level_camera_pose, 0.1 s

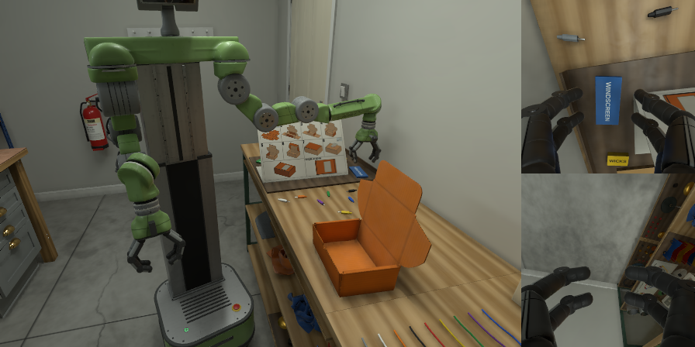R -270 528 580, 12 97 -23, 88 0 47, 39, tips 19 -28 131, 18 28 131, -18 28 131, -18 -28 130. L 473 506 1252, 0 100 0, -100 0 -5, 67, tips 18 42 147, 18 -42 146, -18 -42 146, -18 42 146. Base. Camera 1464, -1 42 91, 100 2 0
R433632395512597477588500547039t500500500i500500500m500500500r500500500 L618627563500600500400500495067t500500500i500500500m500500500r500500500 B500500500

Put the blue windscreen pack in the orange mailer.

R433632395512597477588500547040i500501500 L618629563500600500400500495067
